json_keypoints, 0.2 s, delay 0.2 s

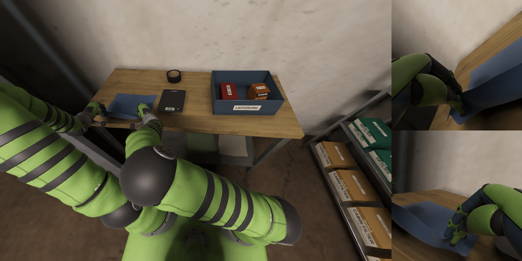R 524 375 54, 33 54 -77, 83 22 51, 0, tips 12 39 145, 25 45 146, 6 56 143. L 523 602 52, 46 27 -85, -86 -11 -50, 1, tips 15 -36 146, 22 -53 143, 7 -51 145. Camera 42 8 647, 56 4 -83, 7 -100 0
{"right": {"points": [484.3, 310.7, 146.5, 515.9, 373.2, 48.6, 532.6, 377.5, 58.8], "thumb": [12.4, 39.0, 145.1], "index": [25.2, 44.7, 145.8], "middle": [6.1, 55.7, 143.4]}, "left": {"points": [468.7, 569.1, 153.4, 514.4, 600.6, 46.5, 532.4, 602.9, 56.9], "thumb": [15.3, -36.5, 145.7], "index": [22.4, -53.3, 143.4], "middle": [6.7, -51.4, 145.2]}}

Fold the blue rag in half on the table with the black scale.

{"right": {"points": [566.4, 310.9, 192.4, 588.9, 373.4, 91.9, 607.2, 375.8, 99.5], "thumb": [16.3, 54.6, 143.2], "index": [19.9, 32.3, 139.8], "middle": [6.0, 52.7, 142.4]}, "left": {"points": [556.7, 580.3, 204.1, 583.9, 602.2, 88.9, 602.9, 602.9, 95.2], "thumb": [16.1, -54.1, 143.5], "index": [21.5, -44.7, 140.3], "middle": [5.8, -42.8, 141.1]}}
